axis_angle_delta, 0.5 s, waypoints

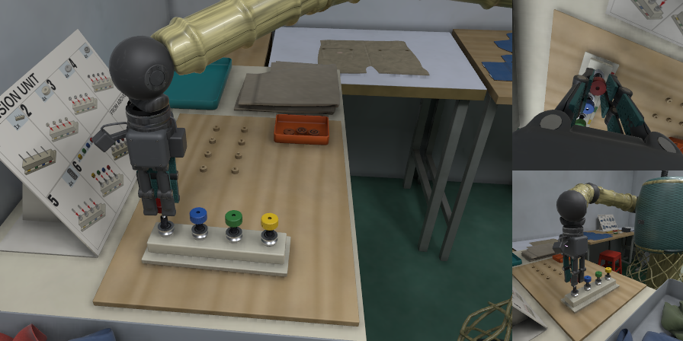R 791 355 924, 0 0 -100, 39 -92 0, 23. Base. Camera 374 843 1426, 36 -73 -58, -90 -44 0

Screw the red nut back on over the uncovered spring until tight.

position: 0.0 -0.1 -0.7; rotation: 0.41 0.91 -0.08 0.2; gripper: 1.8
base: 0.0 0.0 0.0
